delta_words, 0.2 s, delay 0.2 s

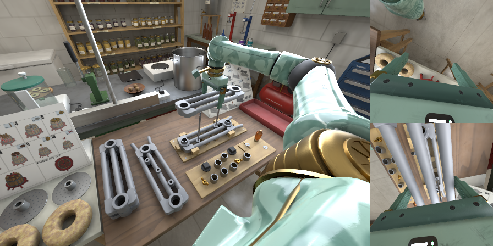R 121 343 563, 0 100 0, -51 0 86, 101. L -434 288 -221, 1 100 0, -69 0 -73, 110. Base. Head -46 40. Camera 577, 0 65 76, 100 0 0

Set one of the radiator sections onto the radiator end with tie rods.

R right 2 down 32 near 4 tipaway 0 close 16 L near 1 tipaway 0 B500500500
